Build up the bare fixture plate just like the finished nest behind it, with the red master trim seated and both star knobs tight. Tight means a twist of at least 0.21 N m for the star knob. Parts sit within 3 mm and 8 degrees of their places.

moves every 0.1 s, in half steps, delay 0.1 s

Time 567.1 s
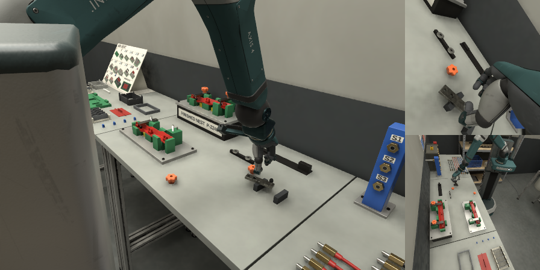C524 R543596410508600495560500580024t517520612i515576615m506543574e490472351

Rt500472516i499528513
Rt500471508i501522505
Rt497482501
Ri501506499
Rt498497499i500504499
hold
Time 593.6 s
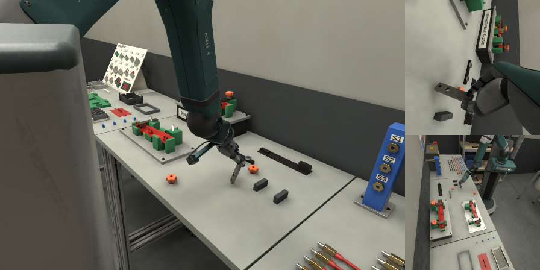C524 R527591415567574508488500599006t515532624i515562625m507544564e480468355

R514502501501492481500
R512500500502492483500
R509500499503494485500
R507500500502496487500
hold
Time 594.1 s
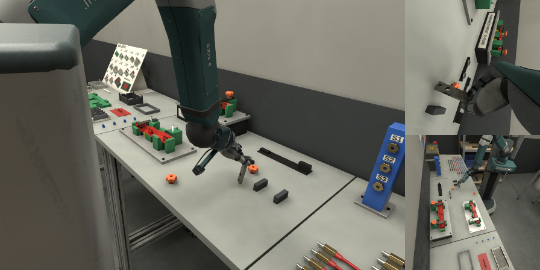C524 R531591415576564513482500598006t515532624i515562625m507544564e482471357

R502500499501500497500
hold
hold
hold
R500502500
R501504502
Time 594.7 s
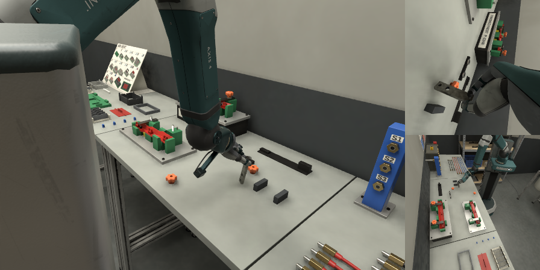C524 R531591415576563514482500598006t515532624i515562625m507544564e482471357

R501506502
hold
R498504501
hold
R498502501500500500500
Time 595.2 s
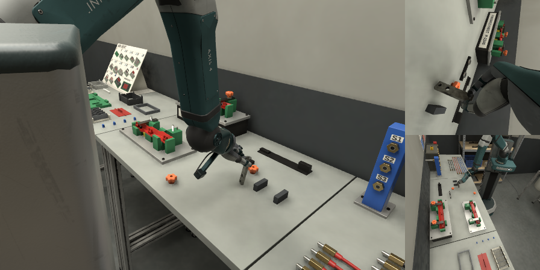C524 R531592415576563514482500598006t515532624i515562625m507544564e482472357

R500502500
hold
R499502498
R498502501
R498504501
R500500500
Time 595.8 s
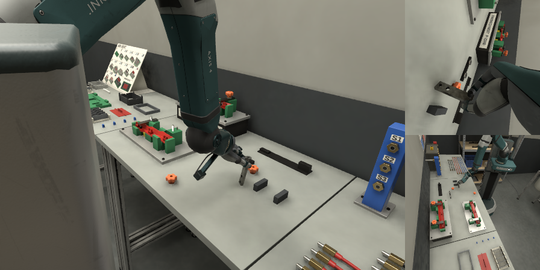C524 R531593415576563514482500598006t515532624i515562625m507544564e482473358

hold
hold
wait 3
R497500499
R496500500
R495500499499500503500
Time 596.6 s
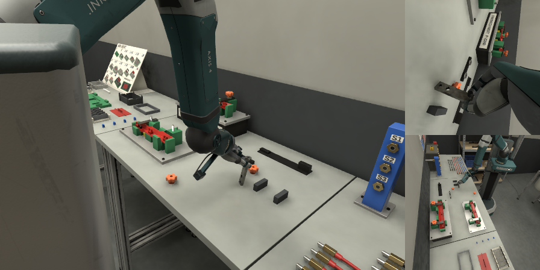C524 R530593415576563514482500598006t515532624i515562625m507544564e482473358

R494500497
R494500494499502505500
R499500491499504505500
R508502491499504505500
R518502494499506505500
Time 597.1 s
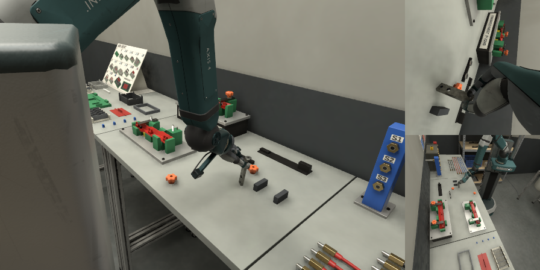C524 R530593414574566512484500599006t515532624i515563625m507545564e482471357

R525502504499506505500
R527502515499506505500
R521504529499504505500
R512504541500500504500
R495502547500498504500
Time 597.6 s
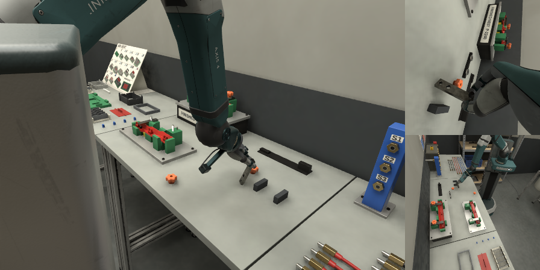C524 R535594419571570509487500599006t515532624i515562625m507545564e483473357

R478502542500496504500
R465500532500494504500
R459504521500494504500
R459504510499494503500
R463504503499494503500
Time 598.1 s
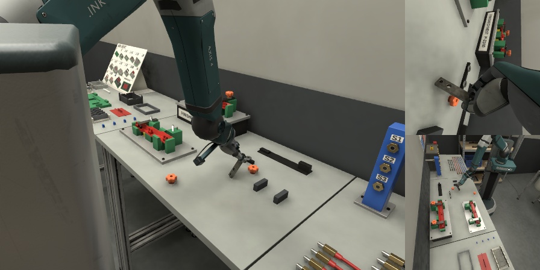C524 R527595426568573512483500599006t515532624i515562625m507545564e480474360

R477502500
hold
hold
hold
hold
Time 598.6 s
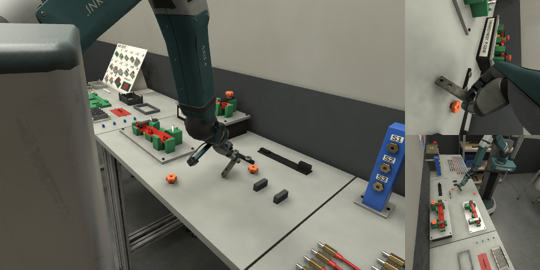C524 R525595426567573513482500598006t515532624i515562625m507545564e479473361

R499496498499502505500
R501492497499506510500
R505486497499510514500
R507486496498512517500
R509484495498514517500
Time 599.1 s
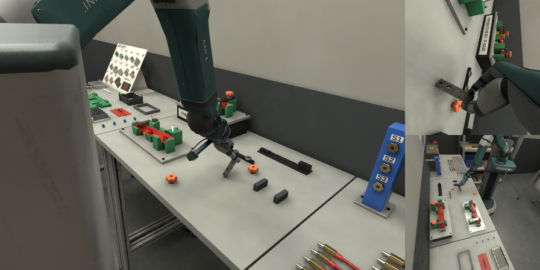C524 R525593425561579508488500599006t515532624i515562625m507545564e478471359

R508486493499512514500
R507488492500510512500
R507490492500508507500
R507494489500502500500
R506498487500496493500
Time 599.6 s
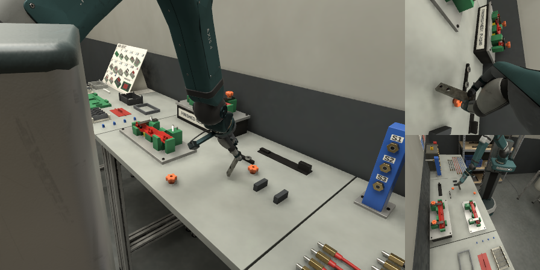C524 R526591422555583503495500600006t515532624i515562625m507545564e478468356

R504500486501492486500
R504502484501490481500
R503502482501488478500
R503502482501488478500
R504502484503490477500
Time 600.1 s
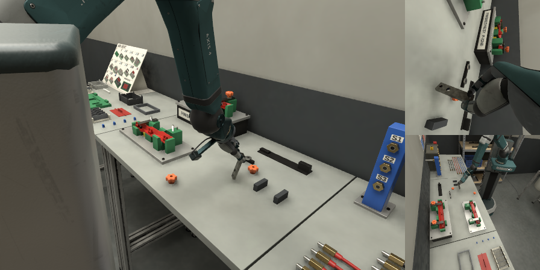C524 R528591419567574509486500599006t515532624i515562625m507545564e479469356

R505504485503492477500
R505502488503492482500
R504500491501496486500
R503498494502498492500
hold
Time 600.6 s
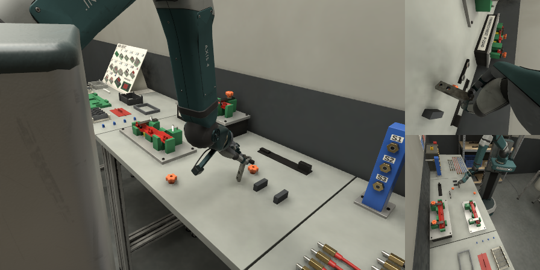C524 R529591416576563515481500598006t515532624i515562625m507545564e481471357

hold
hold
R500502500
R500506500
R500506500
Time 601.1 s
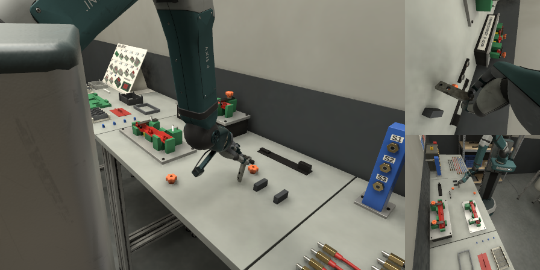C524 R529592416576563515481500598006t515532624i515562625m507545564e481472357

R500504500
R498504501
hold
R498502501
R498502501
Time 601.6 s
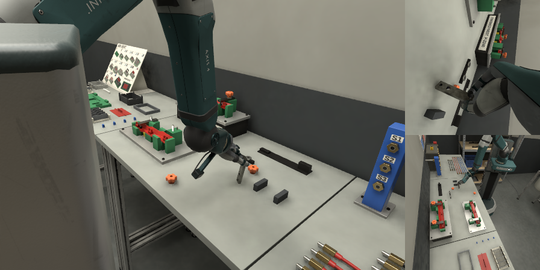C524 R529592416576563515481500598006t515532624i515562625m507545564e481472358

R500504500
R500504500
hold
R500502500
R500500500
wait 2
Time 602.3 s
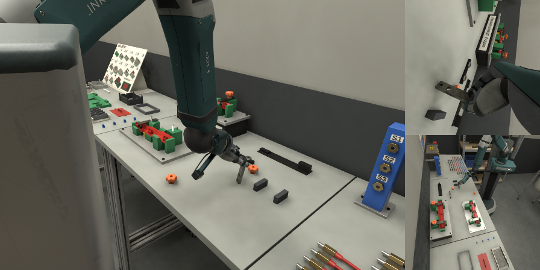C524 R529593417576563515481500598006t515532624i515563625m507545564e482473358

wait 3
R497500499498500501500
R496502500
R491502501499500503500
R490502499499500503500
R486502496498500504500
R485502497499500505500
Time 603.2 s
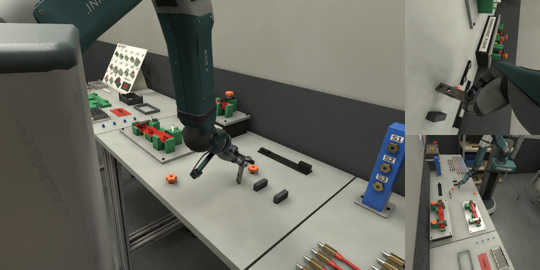C524 R527593416575565515481500598006t515532624i515563625m507545564e481472358

R485502497499500505500
R485502497
R482502497499500505500
R482504497499500505500
R483504498499500505500
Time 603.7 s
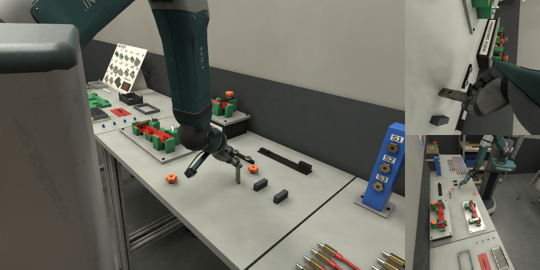C524 R523593416572568514481500598006t515532624i515563625m507545564e479471358

R483506498499500505500
R486506499
R487506498499500503500
R487504498499500503500
R487504498499500505500
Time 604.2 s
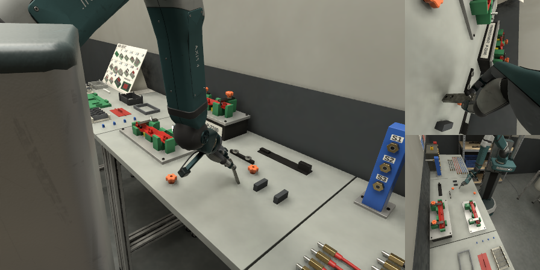C524 R519595415570570514480500598006t515532624i515563625m507545564e478470359

R488504500
R491504501499500503500
hold
hold
hold
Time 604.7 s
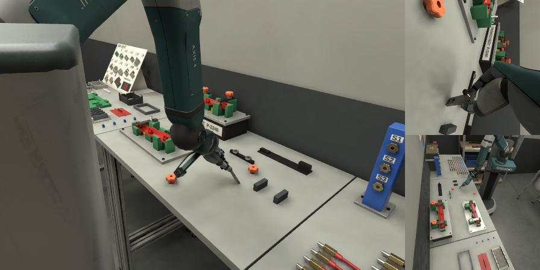C524 R517596415568572513480501598006t515532624i515563625m507545564e477470359

R497500499501500502500
R495502499
R492504498500502504500
R490506499500502507500
R490506499498502508500
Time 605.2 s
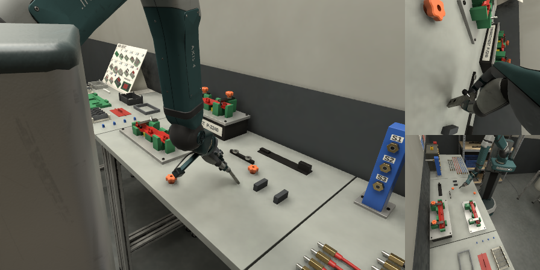C524 R516596414566574513481500598006t515532624i515563625m507545564e477470359

R488508500498502508500
R488510500498504508500
R487514501499504510500
R487516501499504510500
R487516501498502508500
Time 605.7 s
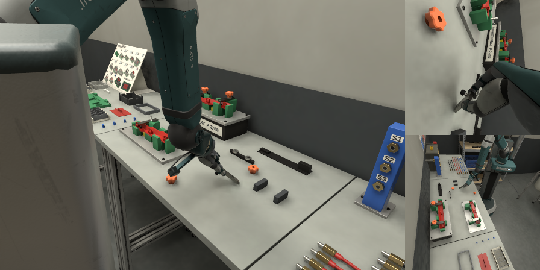C524 R512600414560579509484500599006t515532624i515563625m507545564e476471360

R488516500500502507500
R491516501500502507500
R492514502500502507500
R494514501499502505500
R493512500500502504500
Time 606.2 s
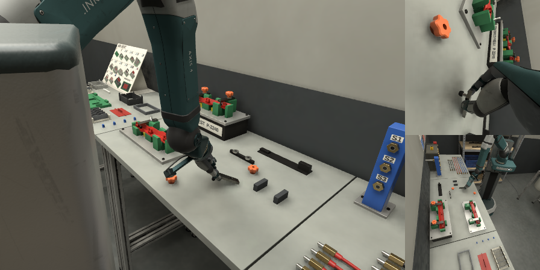C524 R510604414556582507487501599006t515532624i515563625m507545564e476473362

R495510499500502504500
R496508500
R498506501
hold
R500502500
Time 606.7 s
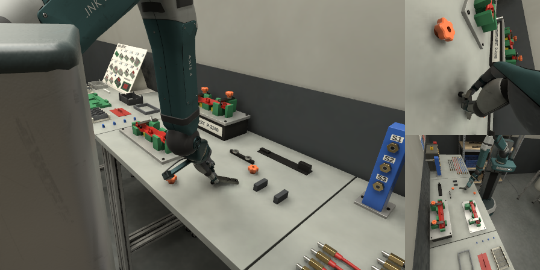C524 R509606414555584507488500599006t515532624i515563625m507545564e476474363

hold
hold
hold
R501500497501498497500
R501500497501496495500
R500500496500496493500
